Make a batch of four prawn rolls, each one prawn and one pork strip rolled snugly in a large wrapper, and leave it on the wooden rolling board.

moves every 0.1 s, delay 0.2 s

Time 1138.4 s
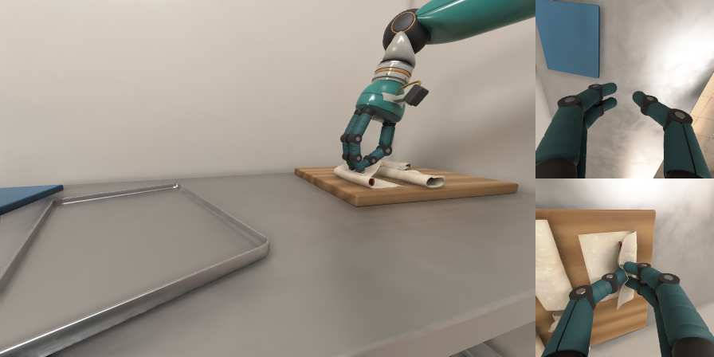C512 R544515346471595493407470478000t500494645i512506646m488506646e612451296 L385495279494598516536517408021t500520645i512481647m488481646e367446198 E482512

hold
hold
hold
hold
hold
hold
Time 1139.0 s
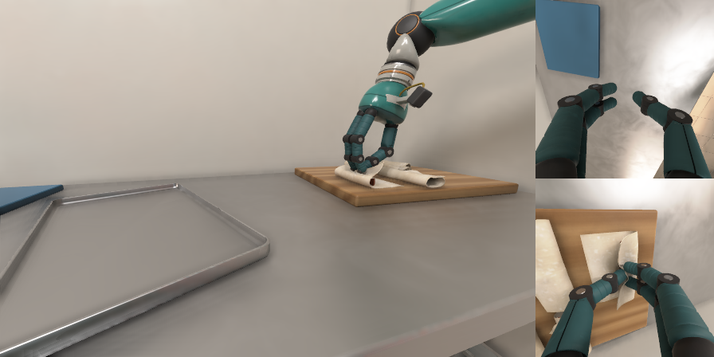C512 R544515346470595493408469478000t500494645i512506646m488506646e612451295 L385495279494598516536517408021t500520645i512481646m488481646e367446198 E482512

hold
hold
hold
hold
hold
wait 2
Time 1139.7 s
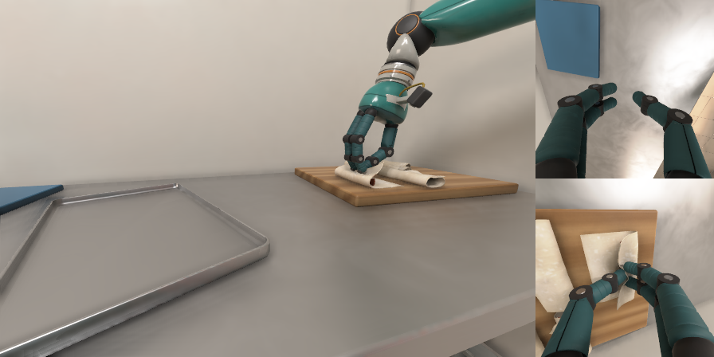C512 R544515346470595493408469478000t500494645i512506646m488506646e612451295 L385495279494598516536517408021t500520645i512481646m488481646e367446198 E482512

hold
hold
hold
hold
hold
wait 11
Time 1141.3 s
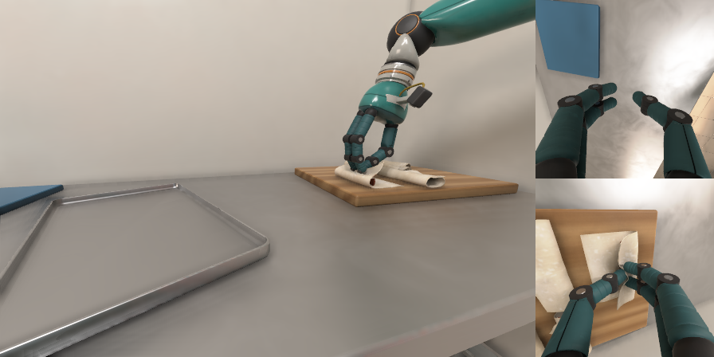C512 R544515346470595493408469478000t500494645i512506646m488506646e612451295 L385495279494598516536517408021t500520645i512481646m488481646e367446198 E482512

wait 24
R501500501
hold
R502500501
R502500501500500499500
R502500501501500497500
R500500501501500495500
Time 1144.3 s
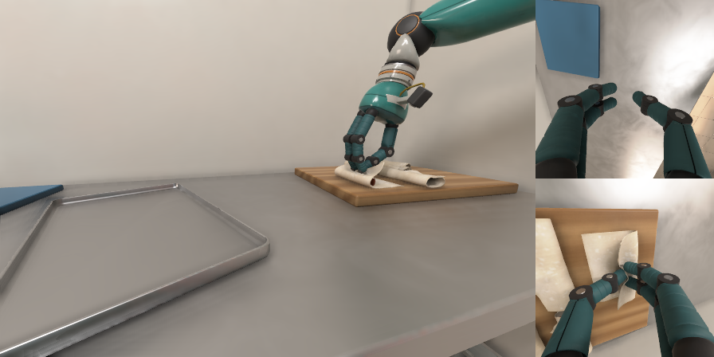C512 R545515346470595493408469478000t500494645i512506646m488506646e612451295 L385495279494598516536517408021t500520645i512481646m488481646e367446198 E482512

R499500500501500493500
R498500500502500492500
R498500500502500492500
R498500500502500492500
R499500500502500494500e493495504
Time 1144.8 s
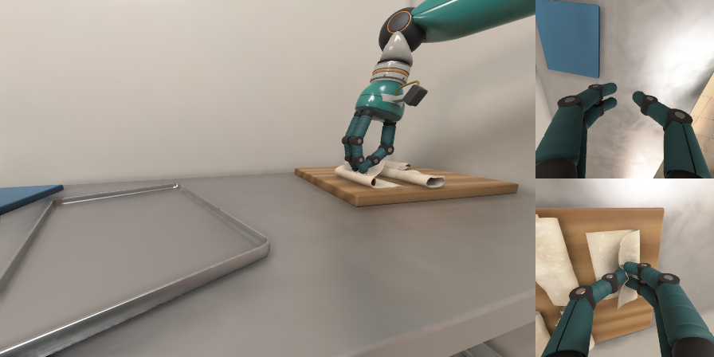C512 R545515347481598495405481477000t500494645i512506646m488506646e609450298 L385495279494598516536517408021t500520645i512481646m488481646e367446198 E482512

R499500500501500496500
hold
R500499500500500499500
hold
hold
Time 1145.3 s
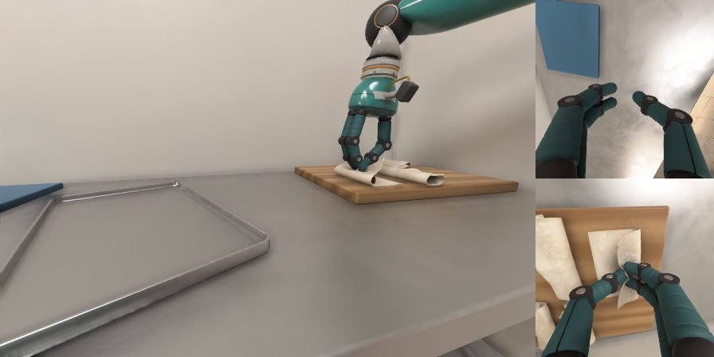C512 R545514347489599497403489477000t500494645i512506646m488506646e607448299 L385494279494598516536517408021t500520645i512481646m488481646e367446199 E482512

hold
R502501499
R505502499t500500499i500500499m500501500
Rt500496500i500503500m500504500
Rt500494501i500504501m500505501
Ri500504501
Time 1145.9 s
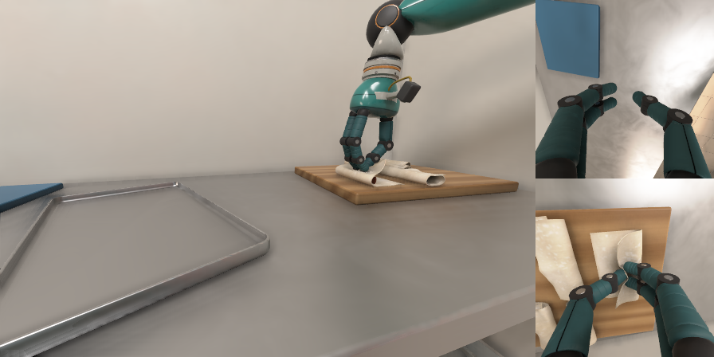C512 R546515346490599497403489477000t500494644i512507646m488506646e608448299 L385494279494598516536517408021t500520645i512481646m488481646e367446199 E482512

hold
hold
R502500500t500497500i500503500m500503500
R504500500t500496500i500504500m500504500
hold
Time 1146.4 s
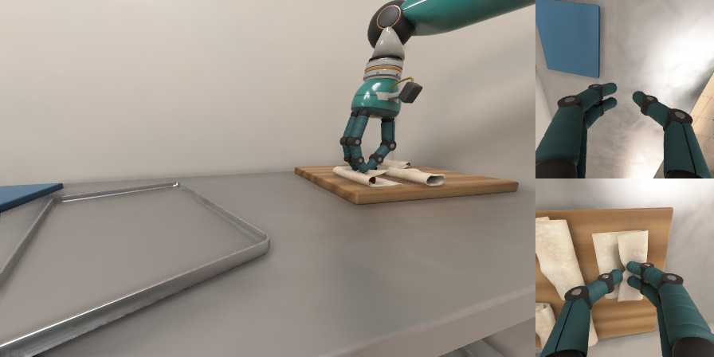C512 R546515346490599497403489477006t500488645i512511647m488511647e608448299 L385494279494598516536517408021t500520645i512481646m488481646e367446199 E482512

Ri500502500
hold
hold
R502501501t500496500i500504500m500504500
R503501502
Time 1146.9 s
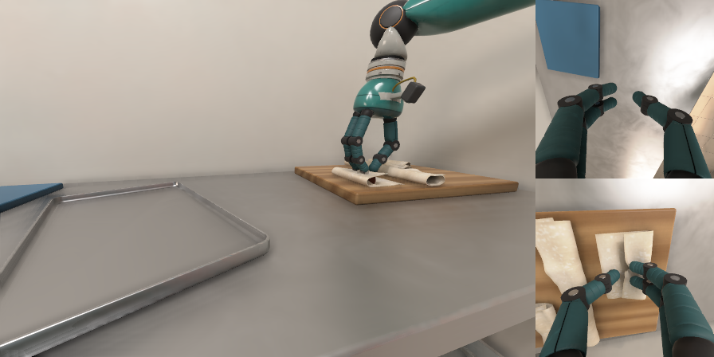C512 R547515346490599497403489477013t500484645i512514647m488514647e608449298 L385494279494598516536517408021t500520645i512481646m488481646e367446199 E482512

hold
R501500500
hold
hold
hold
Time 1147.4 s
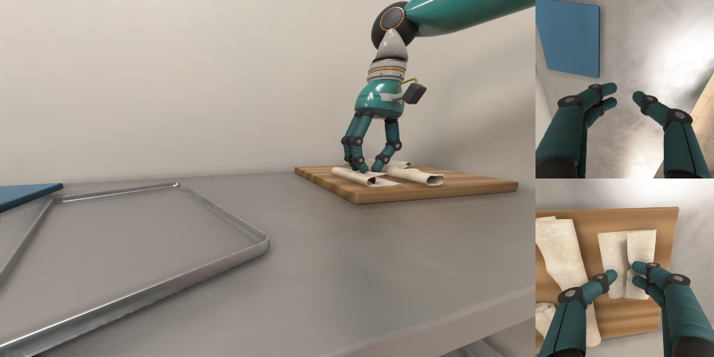C512 R548515347490599497403489477020t500481645i512518647m488518647e608449298 L385494279494598516536517408021t500520645i512481647m488481646e367446199 E482512

hold
R500499500
R500497500
R500496500500500499500
R500497500
R500497501
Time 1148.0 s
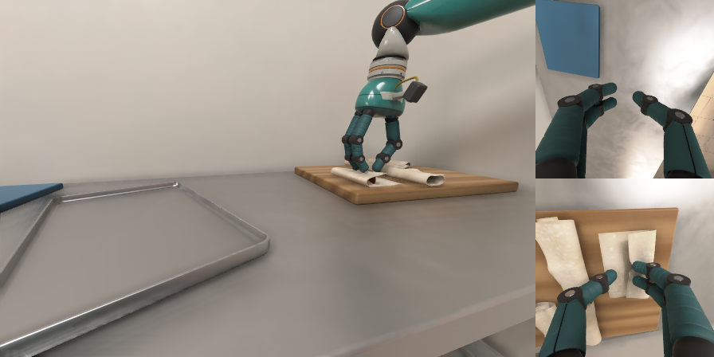C512 R548514347490599497403490477021t500480645i512518647m488518647e608449298 L385494279494598516536517408021t500520645i512481646m488481646e367446199 E482512

R500497501
R500497501501500499500
R500498501
R500499500
hold
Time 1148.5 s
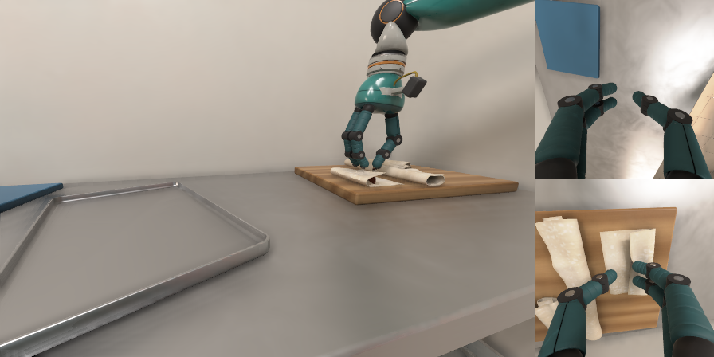C512 R548513347491600498403491477021t500480645i512518647m488518647e608448298 L385494279494598516536517408021t500520645i512481646m488481646e367446199 E482512

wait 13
R498497499500504499500
R496494499500508497500
R492494498501511496500
R489495497501514496500
R487497497500516496500
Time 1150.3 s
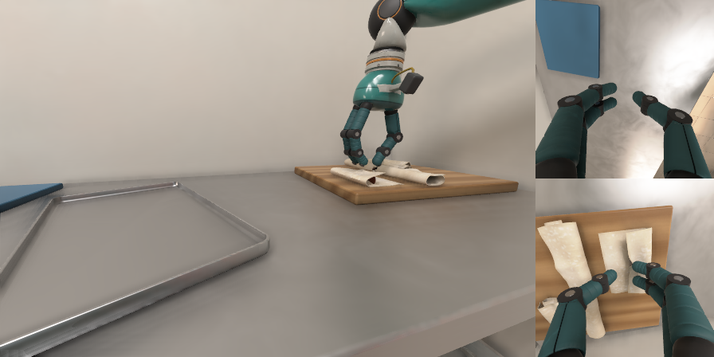C512 R547511347494600499402493483021t500480645i512518647m488518647e607448299 L385494279494598516536517408021t500520645i512481646m488481646e367446199 E482512

R486499498500517497500
R486499498500517498500
R488499497499516499500
R489500497500516500500e492495504
R489501498500516500500
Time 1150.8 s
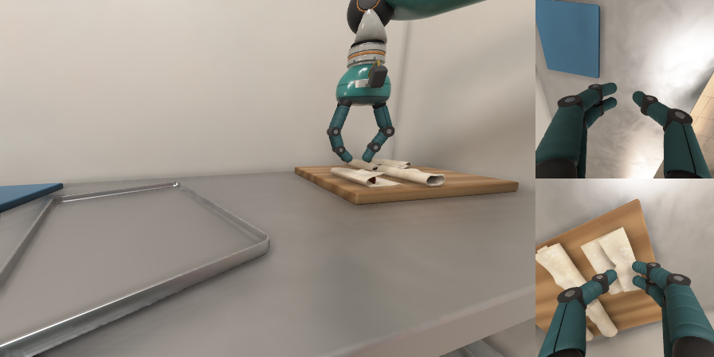C512 R541510346500600500401500513021t500480645i512518647m488518647e602446303 L385494279494598516536517408021t500520645i512481646m488481646e367446199 E482512

R488501498500516500500
R489502497500516500500
R491501498500513501500
R494500499500509501500
R497500499
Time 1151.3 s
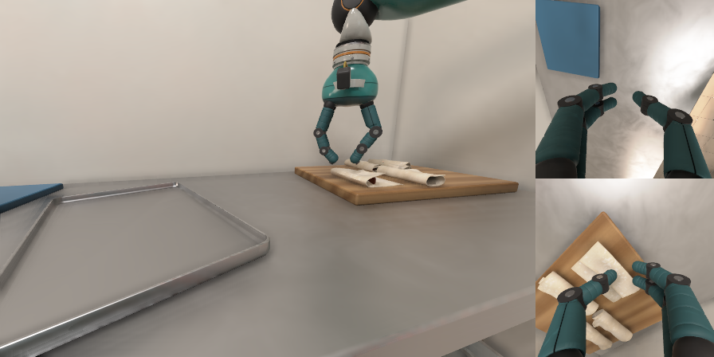C512 R534511344500600500411500545021t500480645i512518647m488518647e597445305 L385495279494598516536517408021t500520645i512481646m488481646e367446199 E482512

R499500499500501500500
R500500500
hold
R500500500500502500500t500496500i500504500m500504500
R500500500500511500500t500492500i500508500m500508500
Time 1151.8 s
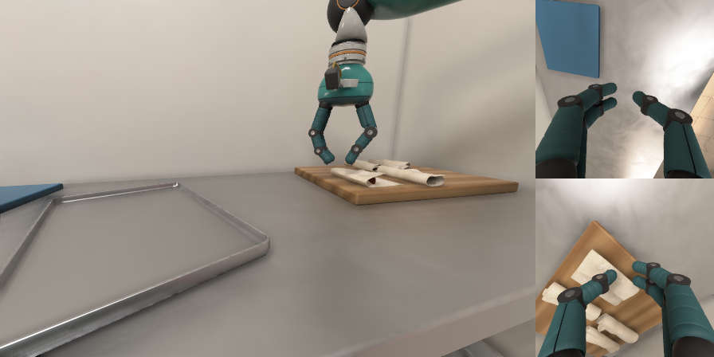C512 R532510344500600500414500550021t500480645i512518647m488518647e597445306 L385495279494598516536517408021t500520645i512481646m488481646e367446199 E482512

R500500501500522500500t500493500
R500501501500536500500e498496500
R500501500500547500500
R500500500500551500500
R500500500499551500500
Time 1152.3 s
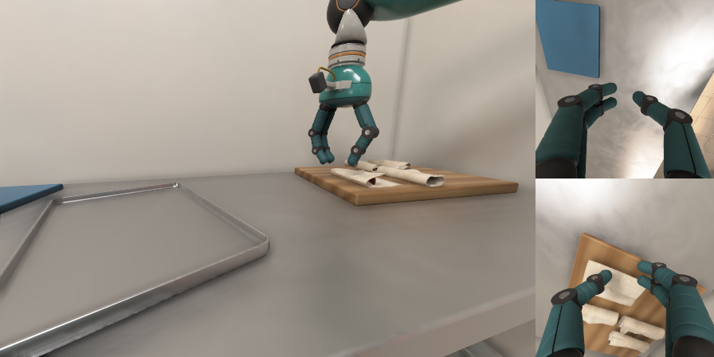C512 R532511344500600500451500587036t500473646i512526647m488526647e596444306 L385495279494598516536517408021t500520645i512481646m488481646e367446198 E482512

R500500500500551500500e499495499
R500500500500552500500
R500500499500552500500
R500500499500552500500e499496498
R500499500500552500500
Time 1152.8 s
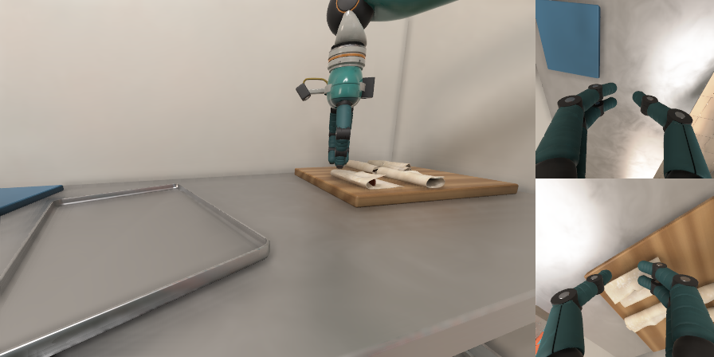C512 R532512344500600500537500593036t500473646i512526647m488526647e596443305 L385495279494598516536517408021t500520645i512481646m488481646e367446198 E482512

R500499500500550500500
R500499500500541500500
R500501500500529500500e499496499
R500501500500515500500
R500500500500505500500
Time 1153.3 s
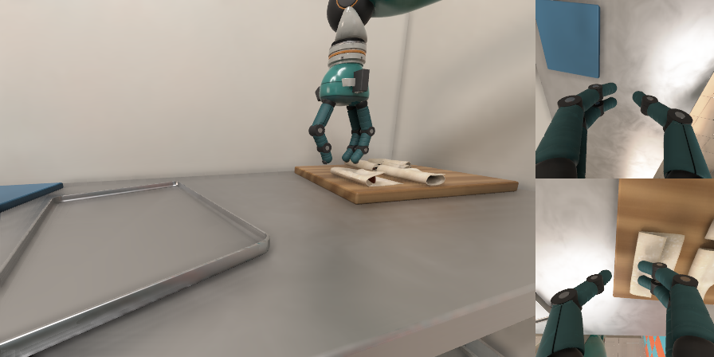C512 R532510344500600500595500532036t500473646i512526647m488526647e596441305 L385494279494598516536517408021t500520645i512481647m488481646e367446199 E482512

hold
hold
hold
R499501499500500499500
R499502499
R498503499501500498500
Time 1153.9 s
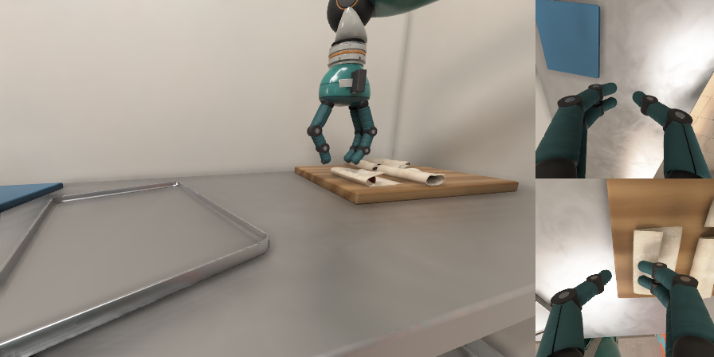C512 R532511344500600500597500523036t500473646i512526647m488526647e595440305 L385494279494598516536517408021t500520645i512481646m488481646e367446199 E482512

R498504499501500497500
R498504499501500497500
R498504500501500497500
R499504500501500497500
R500505500500501497500
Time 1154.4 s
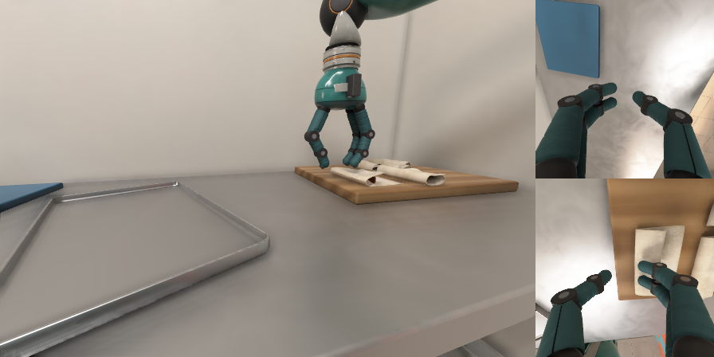C512 R531512343505600502597495523036t500473646i512526647m488526647e592440306 L385494279494598516536517408021t500520645i512481646m488481646e367446199 E482512

R500505500500501497500
R500504500501500496500
R501503500
R503503500
R504502500500500499500
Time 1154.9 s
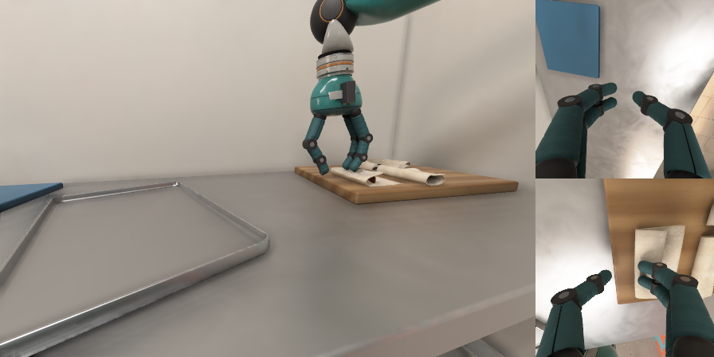C512 R532515343511599503597489522036t500473646i512526647m488526647e590440308 L385494279494598516536517408021t500520645i512481647m488481646e367446199 E482512

R503501500
R503500501
R503500501
R504500500
R504501500
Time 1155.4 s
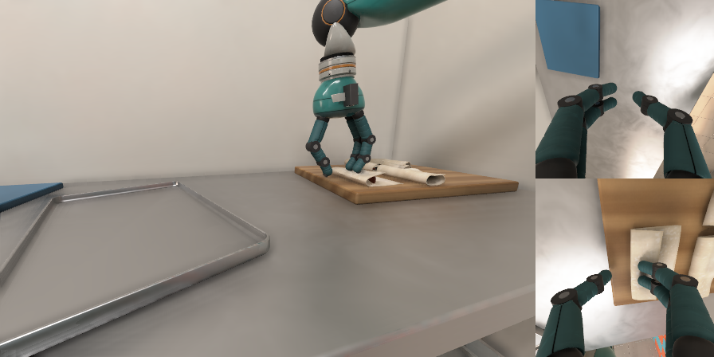C512 R534515344512599503597488522036t500473646i512526647m488526647e591441307 L385494279494598516536517408021t500520645i512481646m488481646e367446199 E482512

R503501501
R503500501
hold
hold
hold
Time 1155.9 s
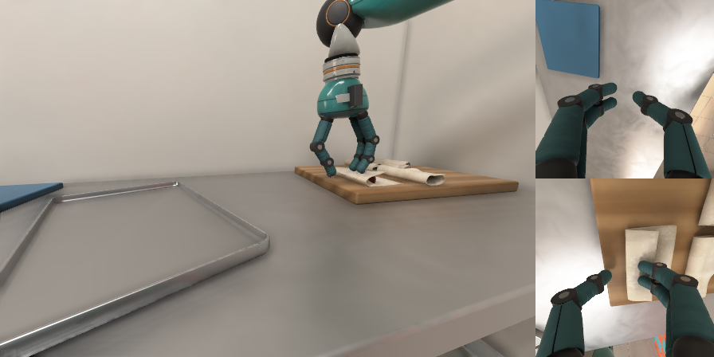C512 R535515344512599503597488522036t500473646i512526647m488526647e592441307 L385494279494598516536517408021t500520645i512481646m488481646e367446199 E482512

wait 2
R501500500t500503500i500496500m500496500
R503500500501500498500t500503499i500497499m500497499
R505501501501500496500t500503499i500497499
R505501501501500496500t500501500m500499500
R505501501501500496500t500502500i500498500m500498500
R505501501501500496500t500500501i500500501m500500501
R504502501501500497500t500502500i500499500m500499500
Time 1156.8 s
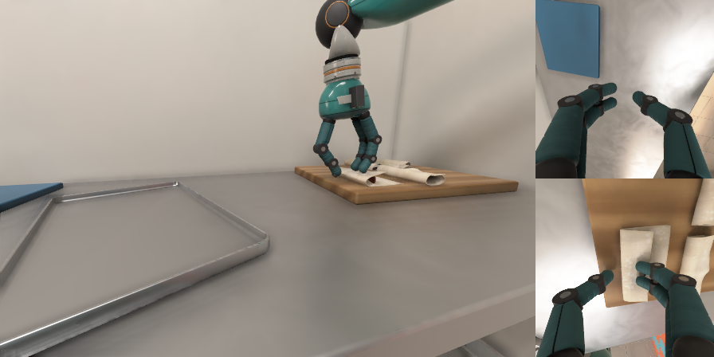C512 R537516344516599504596483522030t500476645i512523646m488523646e592441307 L385494279494598516536517408021t500520645i512481646m488481646e367446199 E482512

R503502500m500499500
R503502500500500499500t500501500m500499500
hold
Rt500499500i500500501
Ri500500501
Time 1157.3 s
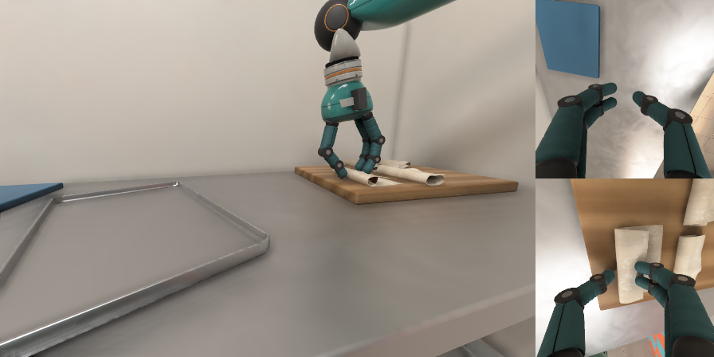C512 R540516345521598505595478522027t500478645i512522646m488522646e591441307 L385494279494598516536517408021t500520645i512481646m488481646e367446199 E482512

hold
hold
R500501501499500502500
R500500501499500503500
hold
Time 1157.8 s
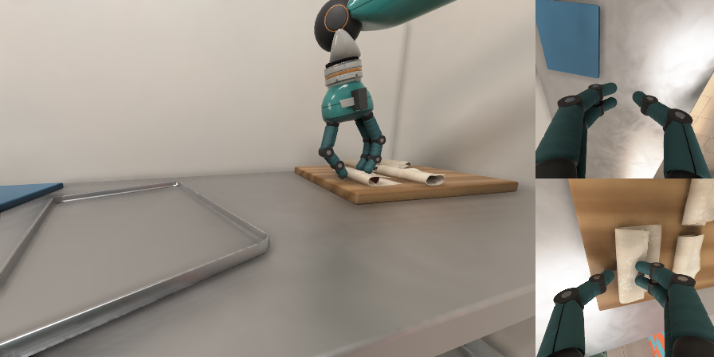C512 R539516345521598505595479522028t500477645i512523647m488522647e591441307 L385494279494598516536517408021t500520645i512481646m488481646e367446199 E482512

hold
hold
R501500501499500502500t500496500i500504500m500504500
R503500501499500504500i500505500
R504501502499500505500
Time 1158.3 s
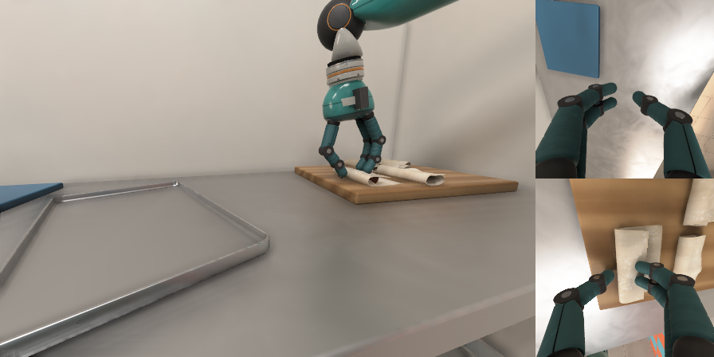C512 R539516345518598504596481522028t500477645i512522647m488522647e593441307 L385494279494598516536517408021t500520645i512481646m488481646e367446199 E482512

R504501501499500505500
R504501501499500505500i500501500
R503502501499500505500i500499500
R503503502499500504500i500499500
R503504501499500504500
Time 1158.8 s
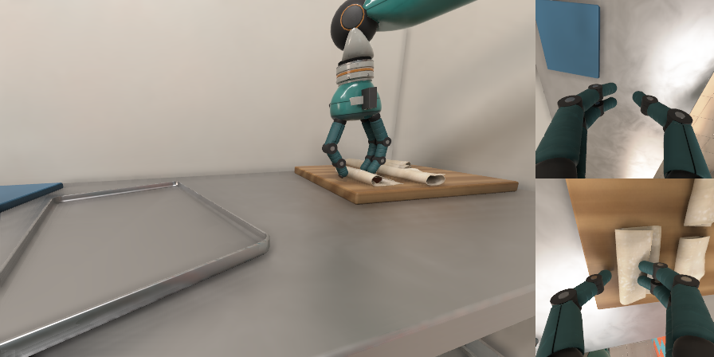C512 R541516345509600503597490522036t500473645i512527647m488526647e598442304 L385494279494598516536517408021t500520645i512481646m488481646e367446199 E482512

R502504500499500504500
R501503500
R500501500500500501500
R500501500
hold
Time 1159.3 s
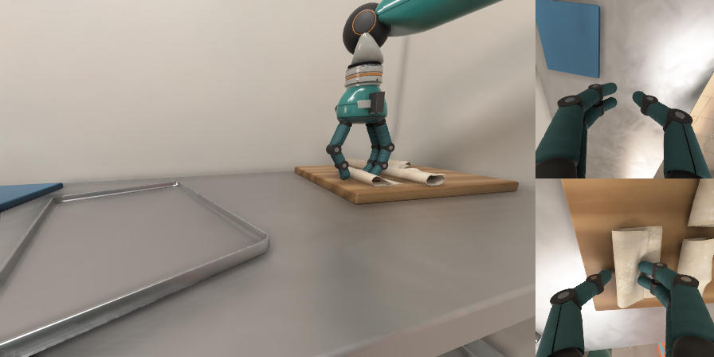C512 R542518346504600501597496522036t500473645i512526647m488526647e600444303 L385494279494598516536517408021t500520645i512481646m488481646e367446199 E482512

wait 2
Rt500504500i500495500m500495500
R501500501499500501500
Rt500504500i500495500m500495500
R501500501500500501500t500504500i500495500m500496500
R500500500t500502500i500498500m500498500
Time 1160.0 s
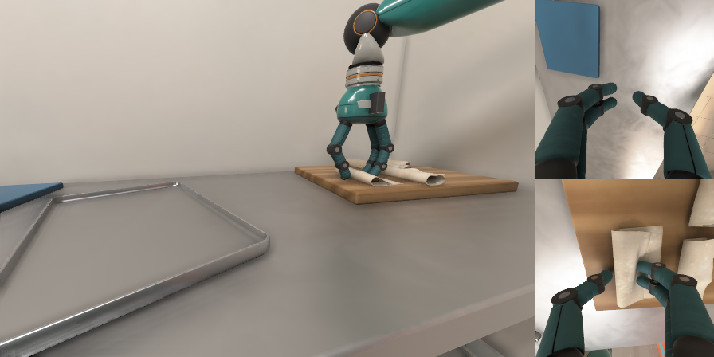C512 R543518346502600500597498522029t500476645i512523647m488522647e600444303 L385494279494598516536517408021t500520645i512481646m488481646e367446199 E482512

Rt500502499i500497499m500498499
R499501500t500503499i500497499m500498499
hold
Rt500502500
hold
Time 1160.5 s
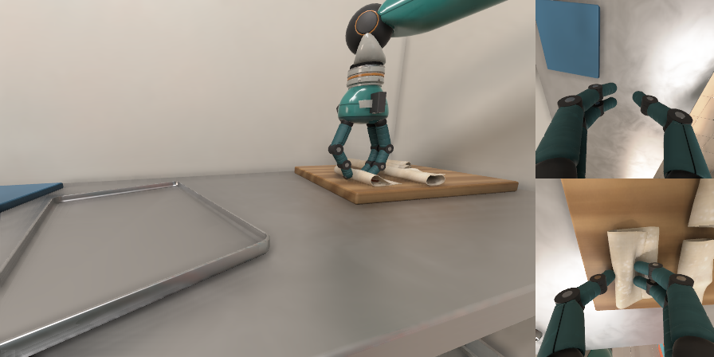C512 R542518346502600501597498522024t500479645i512520646m488519646e601444303 L385494279494598516536517408021t500520645i512481646m488481646e367446199 E482512

hold
hold
hold
R499499499
R499499499500500501500
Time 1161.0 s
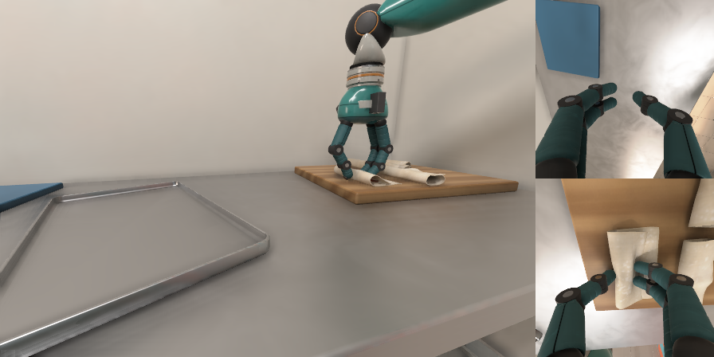C512 R542518346502600501598498522023t500479645i512520646m488519646e601444303 L385494279494598516536517408021t500520645i512481647m488481646e367446199 E482512

R499499500500498501500
R498500500499495501500m500499500e499497500
R497500500499492501500
R497499500500489501500
R497500499500486501500m500499500
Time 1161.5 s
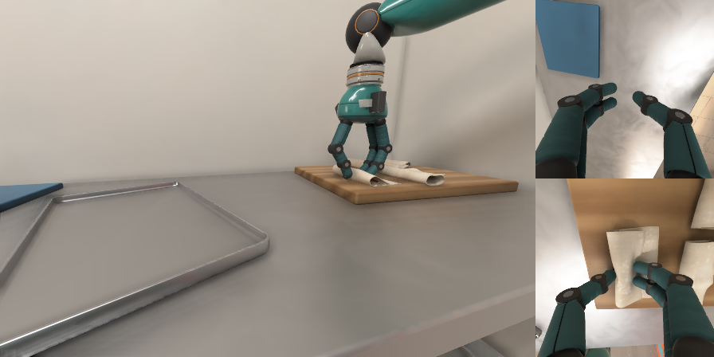C512 R542518346501600500597499526022t500480645i512520646m488519646e600443303 L385494279494598516536517408021t500520645i512481647m488481646e367446199 E482512

R497500499500483500500
R497500500500482500500t500501500
R497500500500481500500
R499500500500479500500
R500500500500476500500i500498500m500499500
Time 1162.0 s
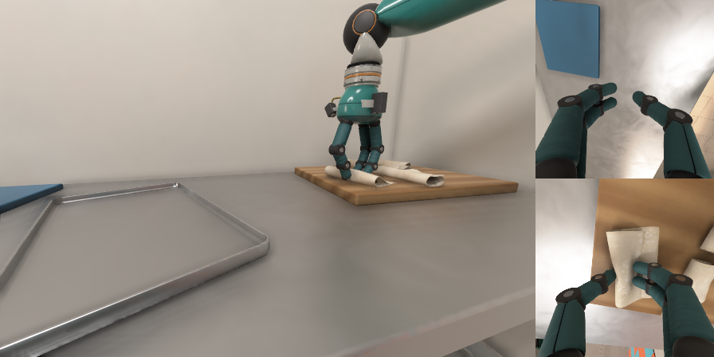C512 R540518345500600500584500555022t500480645i512519646m488518646e600444303 L385495279494598516536517408021t500520645i512481647m488481646e367446199 E482512

R500500500500474500500e499499500
R500499500500472500500t500502500
R499499500500470500500
R500500500500470500500m500498500
R500501500500470500500
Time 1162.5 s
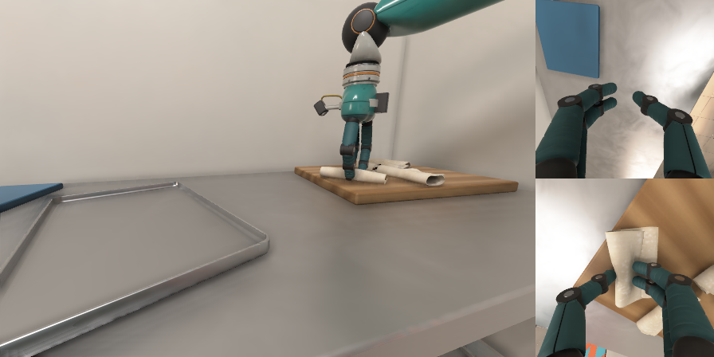C512 R540517345500600500553500585021t500480645i512519646m488518646e600444303 L385494279494598516536517408021t500520645i512481646m488481646e367446199 E482512

R500501500500470500500
R500501500500470500500m500499500e500499500
R500501500500470500500t500501500
R500501500500470500500
R500501500500470500500
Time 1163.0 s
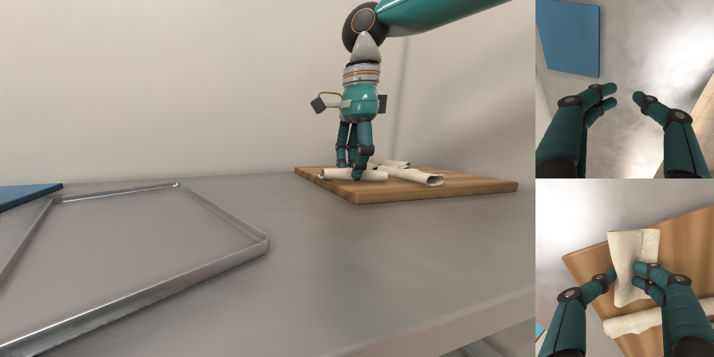C512 R540517345500600500492500600020t500480645i512518646m488517646e600445303 L385494279494598516536518408021t500520645i512481646m488481646e367446198 E482512

R500501499500470500500
R500501499500471500500
R500501500500470500500e499499500
R500501500500470500500
R500500500500470500500
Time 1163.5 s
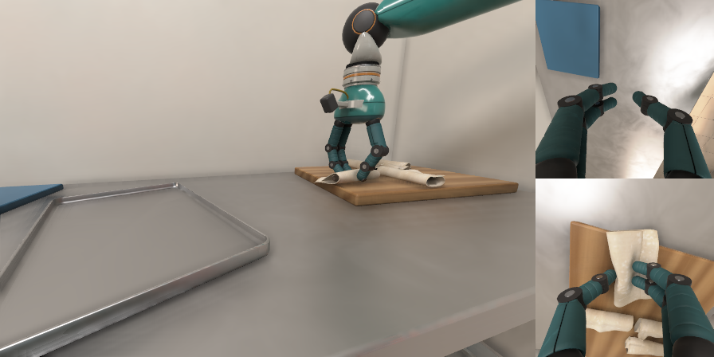C512 R540518345500600500444500583021t500480646i512518646m488517646e601447303 L385495279494598516536517408021t500520645i512481646m488481646e367446198 E482512

R500501500500471500500t500501499
R500501500500470500500
R501500500500470499500
R501500500500470499500t500501500e499499501
R500500500500470500500
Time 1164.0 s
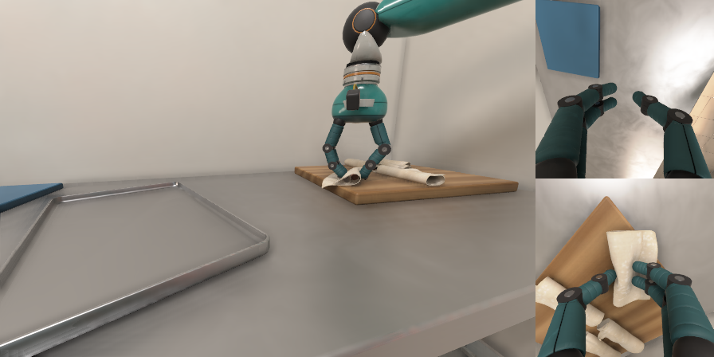C512 R540518345500600500406499533021t500480645i512518646m488517646e601447303 L385494279494598516536517408021t500520645i512481646m488481646e367446199 E482512

R499501500500470500500
R500501500500470500500
R501500501500470500500
R501501501500471500500
R500501500500475500500e499498500
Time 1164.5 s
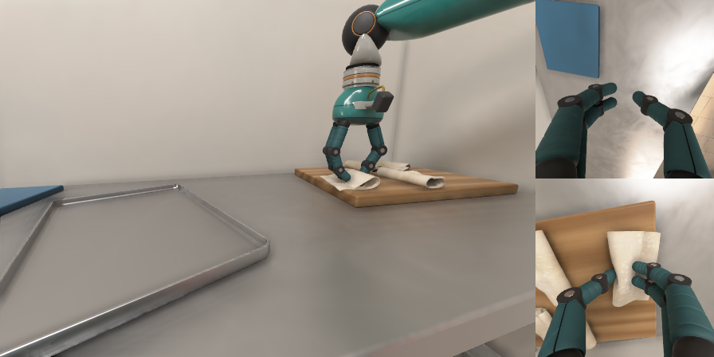C512 R540519345500600500403500477021t500480646i512518646m488517646e601449304 L385496279494598516536517408021t500520645i512481646m488481646e367446198 E482512

R500501500500480500500
R500500500500488500500
hold
R500501500
hold
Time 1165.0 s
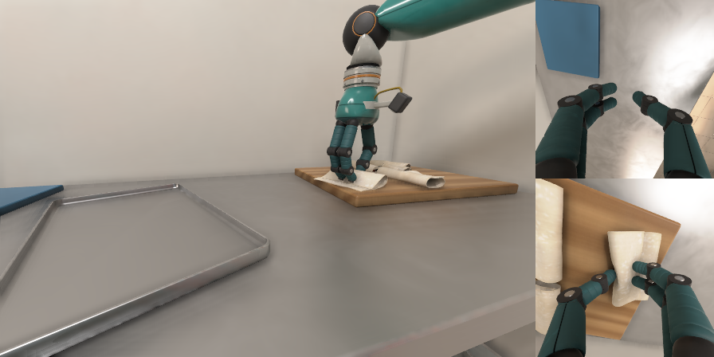C512 R540518345500600500418500443021t500480646i512518646m488517646e601449304 L385495279494598516536517408021t500520645i512481646m488481646e367446198 E482512

hold
hold
R500500500500502500500
R499500499499505501500
R499500499498507502500
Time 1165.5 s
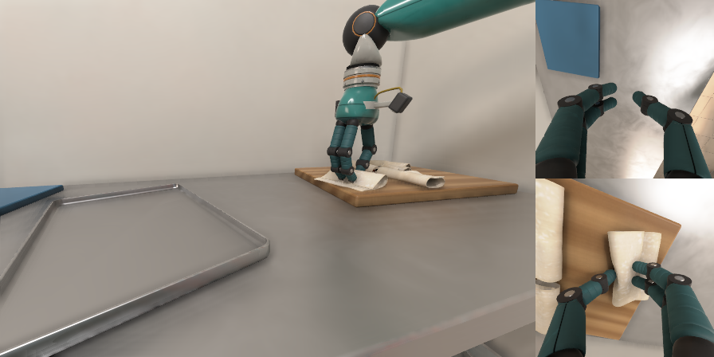C512 R540518345500600500417500445021t500480646i512518646m488517646e601449304 L385495279494598516536517408021t500520645i512481646m488481646e367446198 E482512

R499500500498509503500
R498500500499510504500
R497500500499510504500
R497499500498510504500
R497499500498510504500
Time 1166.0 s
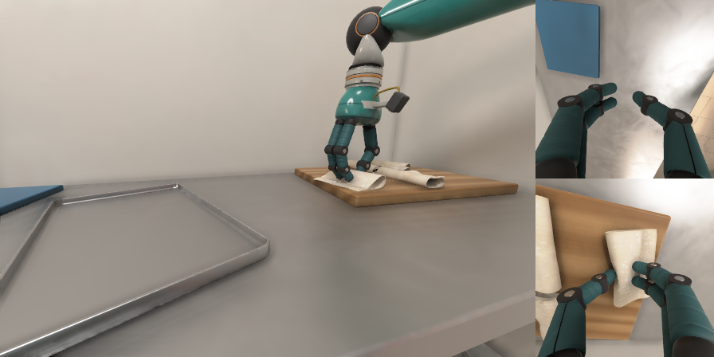C512 R539518345494600497409493459021t500480646i512518646m488517646e602449303 L385495279494598516536517408021t500520645i512481646m488481646e367446198 E482512

R497500499498510505500
R497500499498509505500
R498500499499507504500
R498500499500506503500
R499500499500503502500
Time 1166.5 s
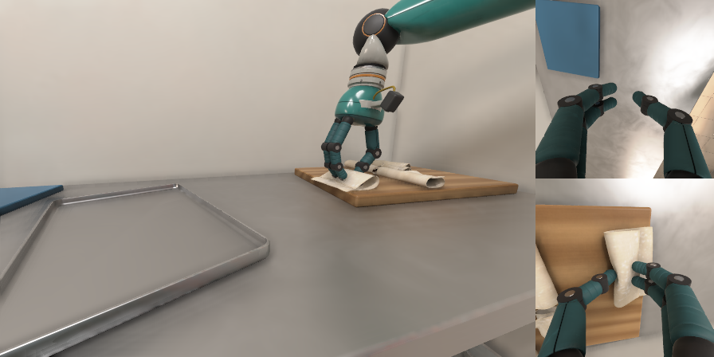C512 R537518345485599496404484476020t500480646i512518646m488517646e604450301 L385495279494598516536517408021t500520645i512481647m488481646e367446198 E482512

hold
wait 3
R499500500
hold
R498500500500501499500
hold
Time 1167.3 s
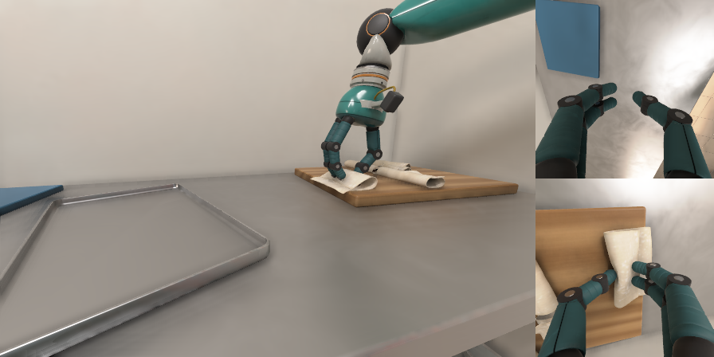C512 R537518344483598496404482479020t500480646i512518646m488517646e605450301 L385495279494598516536517408021t500520645i512481646m488481646e367446198 E482512

R498500499500500498500
R498500499501500497500
R497501499501500497500
R498501500501500496500
R499501500501500496500
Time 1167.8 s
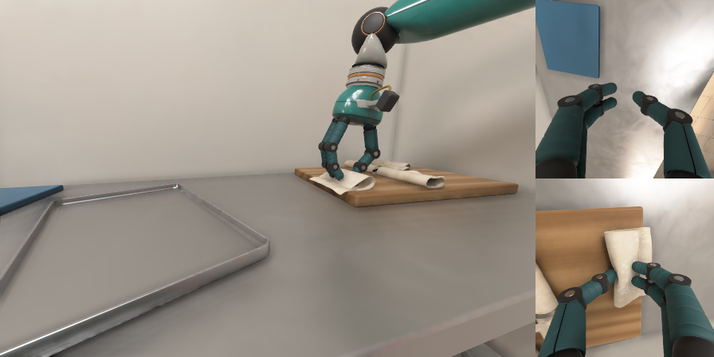C512 R536518344486599497403486479020t500480646i512518646m488517646e603450302 L385495279494598516536517408021t500520645i512481646m488481646e367446198 E482512

R499501500500500497500
hold
hold
hold
R502501500501500498500
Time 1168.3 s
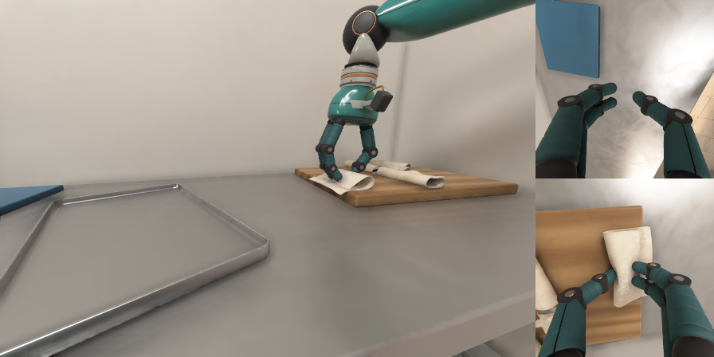C512 R535518344491600498403491479020t500480646i512518646m488517646e601449304 L385495279494598516536517408021t500520645i512481646m488481646e367446198 E482512

R503501500501500497500i500501500m500501500
R502500500500500497500t500499500i500502500m500503500
Rt500498500i500503500m500504500
Ri500503500m500504500
Rt500498500
